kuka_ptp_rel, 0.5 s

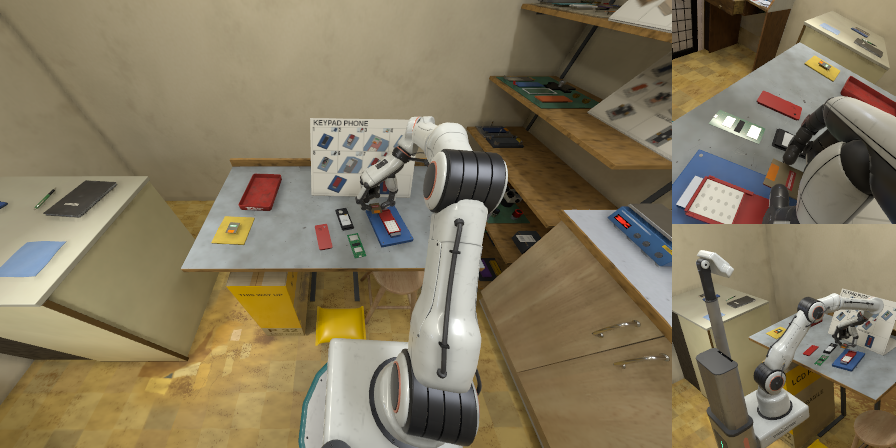R joints 6 40 71 -7 114 -146, 607 45 63, -23 -5 -97, -21 98 0, 17, tips 24 40 155, 25 92 157, 9 64 89, -14 61 79, -31 60 72. Torso joints 489. Base. Head 3 49. Camera 20 160 650, 65 3 -76, 5 -100 0

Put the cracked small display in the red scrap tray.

PTP_REL {A1 -8.05, A2 -2.64, A3 3.98, A4 14.39, A5 -16.51, A6 22.68}
GRIP(1.5)
